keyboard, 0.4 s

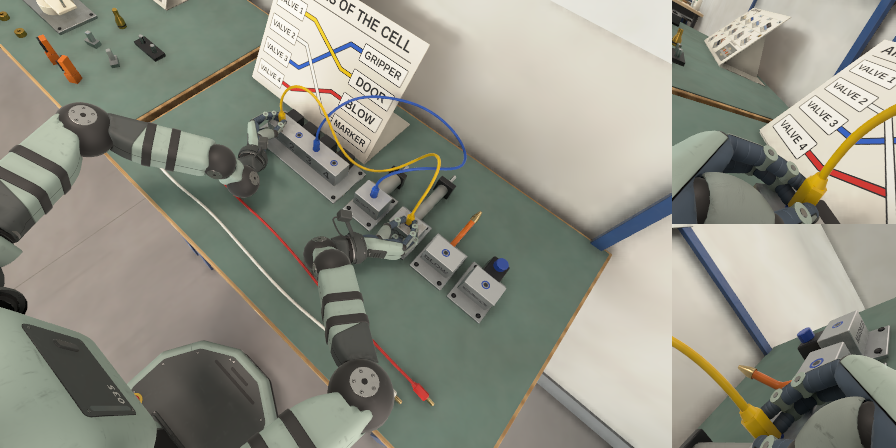R 199 677 352, 60 13 79, 79 0 -61, 9, tips 12 29 104, 21 51 106, 6 51 105, -8 34 51. L -90 680 621, 73 17 66, 67 -2 -74, 9, tips 17 -31 103, 23 -53 106, 9 -52 104, -8 -36 47. Base. Camera 738, 6 89 45, 100 -7 0

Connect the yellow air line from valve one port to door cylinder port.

R> x9 ring 0 0 1 L> a1 f1 s4 x8 thumb 2 -1 0
